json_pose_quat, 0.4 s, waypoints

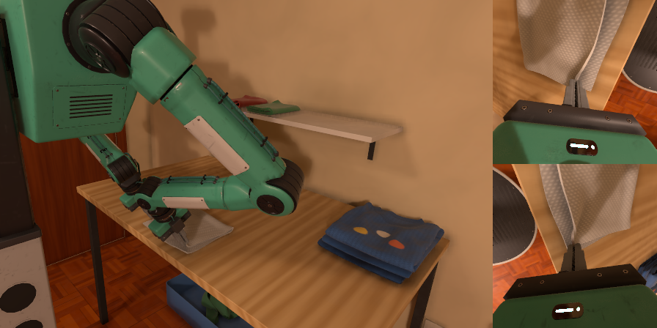R 302 -79 38, 46 -1 -89, 89 0 46, 3. L 323 140 40, 45 0 -89, -89 0 -45, 3. Base. Camera -214 -808 584, 69 65 -32, 69 -72 4
{"right": {"position": [0.302, -0.079, 0.038], "rotation": [0.172, 0.689, 0.685, 0.164], "gripper": 0.003}, "left": {"position": [0.323, 0.140, 0.040], "rotation": [0.164, -0.688, 0.688, -0.161], "gripper": 0.003}, "base": [0.000, 0.000, 0.000]}

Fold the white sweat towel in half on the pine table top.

{"right": {"position": [0.299, -0.079, 0.028], "rotation": [0.177, 0.688, 0.684, 0.168], "gripper": 0.000}, "left": {"position": [0.321, 0.140, 0.029], "rotation": [0.171, -0.687, 0.687, -0.165], "gripper": 0.001}}
